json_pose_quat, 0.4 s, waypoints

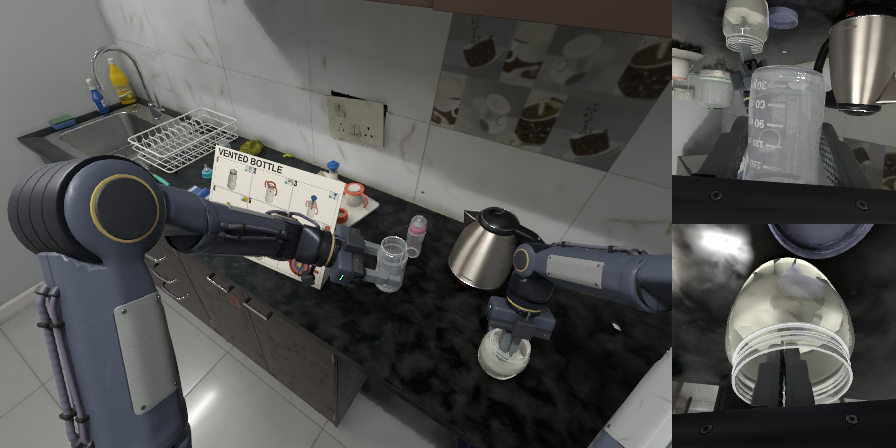R 405 -308 69, -37 6 -93, -15 -99 0, 2. L 471 -49 240, 11 -92 -37, 99 12 0, 56. Base. Head 7 43. Camera 56 9 737, 72 9 -68, 12 -99 0
{"right": {"position": [0.405, -0.308, 0.069], "rotation": [0.016, -0.979, 0.075, 0.189], "gripper": 0.002}, "left": {"position": [0.471, -0.049, 0.240], "rotation": [0.418, 0.549, 0.622, -0.371], "gripper": 0.056}, "base": [0.000, 0.000, 0.000], "head": [0.122, 0.751]}

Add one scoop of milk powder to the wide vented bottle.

{"right": {"position": [0.405, -0.309, 0.071], "gripper": 0.000}, "left": {"position": [0.472, -0.049, 0.240], "gripper": 0.046}}
